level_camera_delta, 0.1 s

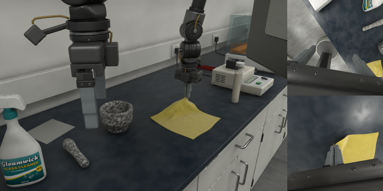R 191 421 989, 0 100 0, 82 0 -57, 2. L -90 187 396, 0 100 0, -4 0 100, 110. Camera 1293, -1 39 92, 100 1 0

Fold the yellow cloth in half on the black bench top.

R508496492500501500498 L500500500
